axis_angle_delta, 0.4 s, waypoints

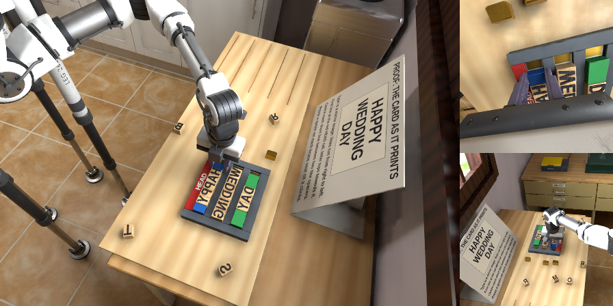R 666 226 43, -1 0 -100, 96 27 0, 29. Base. Camera 897 -122 710, -28 49 -82, 81 58 7

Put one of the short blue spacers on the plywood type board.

position: -0.1 0.0 1.3; gripper: 1.9
base: 0.0 0.0 0.0
